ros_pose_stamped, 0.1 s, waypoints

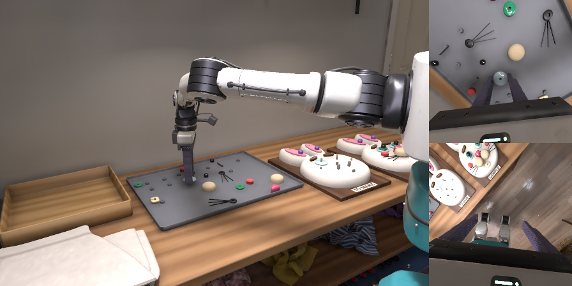R 371 -32 1091, 0 0 -100, 0 -100 0, 128. L 195 737 784, 0 0 -100, -90 -43 0, 41. Base. Camera -638 216 1238, 84 43 -33, 45 -89 -3
right_pose: {position: {x: 0.3710, y: -0.0320, z: 1.0910}, orientation: {x: -1.000, y: 0.000, z: 0.000, w: 0.000}}
right_gripper: {position: 0.1280}
left_pose: {position: {x: 0.1954, y: 0.7375, z: 0.7837}, orientation: {x: -0.845, y: 0.534, z: -0.001, w: 0.002}}
left_gripper: {position: 0.0407}
base: {forward: 0.0000, left: 0.0000, turn_left: 0.000}

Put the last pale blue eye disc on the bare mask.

right_pose: {position: {x: 0.3703, y: -0.0325, z: 1.0911}, orientation: {x: -1.000, y: 0.000, z: 0.000, w: 0.000}}
left_pose: {position: {x: 0.1963, y: 0.7357, z: 0.7917}, orientation: {x: -0.844, y: 0.537, z: 0.001, w: 0.001}}
left_gripper: {position: 0.0318}
